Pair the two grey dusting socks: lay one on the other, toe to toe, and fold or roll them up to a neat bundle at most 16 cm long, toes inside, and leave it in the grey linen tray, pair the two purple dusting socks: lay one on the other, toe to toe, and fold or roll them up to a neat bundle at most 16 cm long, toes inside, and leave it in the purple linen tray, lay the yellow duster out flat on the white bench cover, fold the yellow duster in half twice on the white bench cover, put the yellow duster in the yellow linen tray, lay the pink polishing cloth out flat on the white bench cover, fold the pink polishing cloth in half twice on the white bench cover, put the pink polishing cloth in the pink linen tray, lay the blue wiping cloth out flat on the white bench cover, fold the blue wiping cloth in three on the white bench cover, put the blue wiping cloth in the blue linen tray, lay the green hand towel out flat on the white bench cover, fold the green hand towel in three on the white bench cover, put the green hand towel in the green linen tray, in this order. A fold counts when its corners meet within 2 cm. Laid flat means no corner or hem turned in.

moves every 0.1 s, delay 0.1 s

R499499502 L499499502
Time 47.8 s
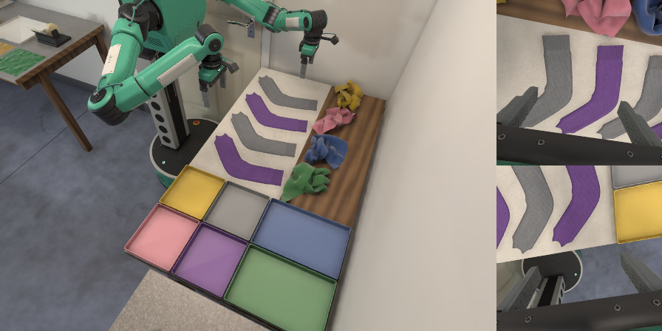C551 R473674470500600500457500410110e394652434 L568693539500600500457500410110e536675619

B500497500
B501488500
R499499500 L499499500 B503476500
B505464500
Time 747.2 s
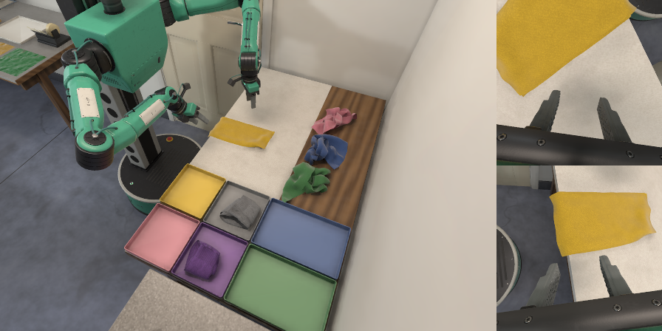C551 R452730495553582522582458461055e389665399 L508731524504600497472504596052e504647613

L515506473501518500503e502507470
L515507472501518500500e501509467
L515510471501518501494e500513467
L515511472501518501500e499515467
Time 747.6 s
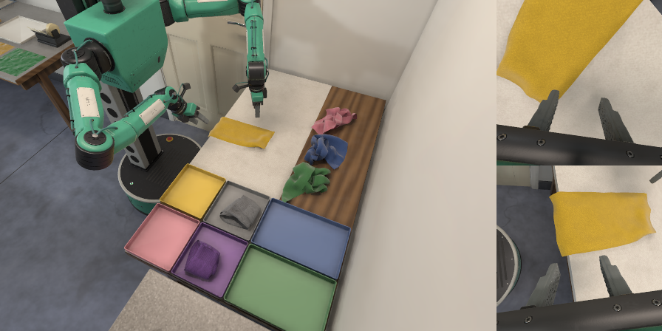C551 R452730495553582522582458461055e389665399 L514734514503600498495503600055e504649603

L513513474501518501500e498516468
L512514476501518500500e496516469
L510515477500518500500e496516470
L508518480500516500500
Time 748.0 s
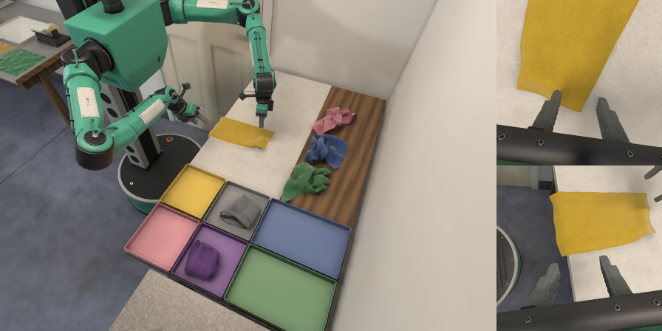C551 R452730495553582522582458461055e389665399 L521741501501600499524500597048e503657587

L508518483500513500503
L505521487501508500500
L503520489500503499494
L501519492
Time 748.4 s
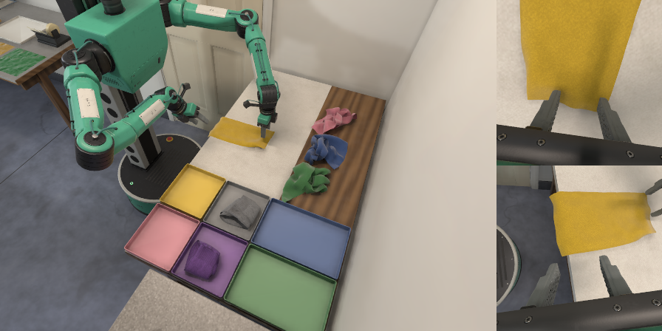C551 R452730495553582522582458461055e389665399 L524748495499600500539500592051e501662580

L501517495
L500510498
L500503500500500500493
L501502502
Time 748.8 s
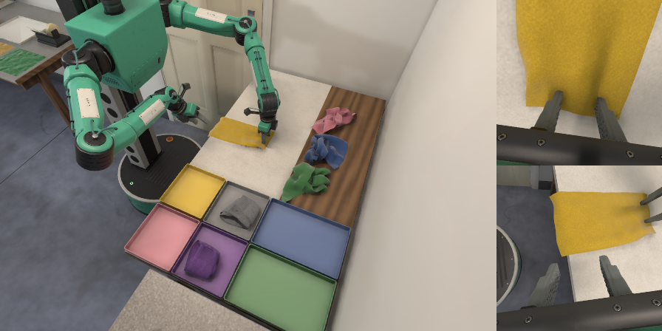C551 R452730495553582522582458461055e389665399 L524754492500600500539500592038e500667576

L501501504500500500494
L501501506
L501502506500500500494
L501501506
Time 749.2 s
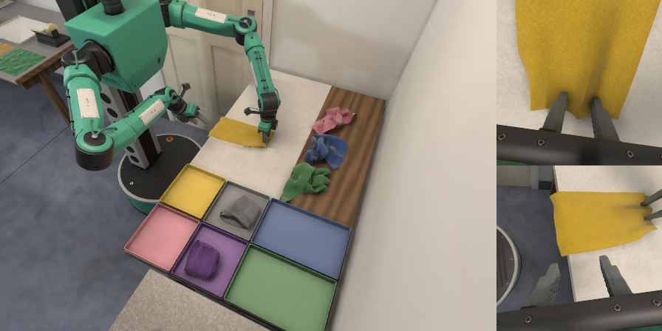C551 R452730495553582522582458461055e389665399 L524754492500600500539500592032e500667577

L501501506500500500493
R500499501 L501501506
L501502506500500500495
L501502506e500499499
